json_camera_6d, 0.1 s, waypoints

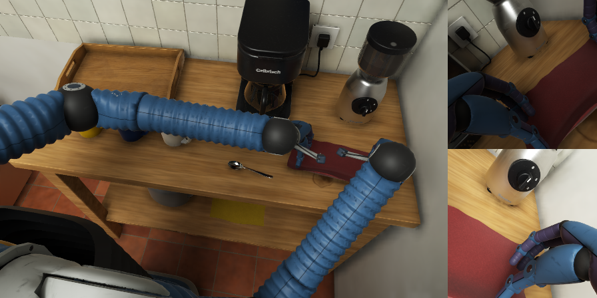R 408 56 877, 5 51 86, 58 -72 39, 39, tips 15 8 144, 23 61 142, 6 63 142, -11 63 138. L 227 16 906, 23 57 79, -43 79 -44, 38, tips 15 -9 144, 23 -62 142, 6 -62 142, -10 -62 137. Camera 1667, -2 -55 -84
{"right": {"position": [0.408, 0.056, 0.877], "rotation": [-0.813, -0.478, 0.332, 0.580, -0.718, 0.385], "gripper": 0.039, "thumb": [0.015, 0.008, 0.144], "index": [0.023, 0.061, 0.142], "middle": [0.006, 0.063, 0.142], "ring": [-0.011, 0.063, 0.138]}, "left": {"position": [0.227, 0.016, 0.906], "rotation": [0.876, 0.235, -0.422, -0.425, 0.789, -0.443], "gripper": 0.038, "thumb": [0.015, -0.009, 0.144], "index": [0.023, -0.062, 0.142], "middle": [0.006, -0.062, 0.142], "ring": [-0.010, -0.062, 0.137]}}

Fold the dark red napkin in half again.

{"right": {"position": [0.410, 0.055, 0.878], "rotation": [-0.814, -0.481, 0.327, 0.580, -0.712, 0.395], "gripper": 0.020, "thumb": [0.015, 0.023, 0.145], "index": [0.023, 0.057, 0.142], "middle": [0.006, 0.057, 0.142], "ring": [-0.011, 0.057, 0.138]}, "left": {"position": [0.228, 0.014, 0.908], "rotation": [0.880, 0.232, -0.415, -0.417, 0.795, -0.440], "gripper": 0.019, "thumb": [0.015, -0.023, 0.145], "index": [0.023, -0.056, 0.142], "middle": [0.006, -0.057, 0.142], "ring": [-0.010, -0.057, 0.138]}}
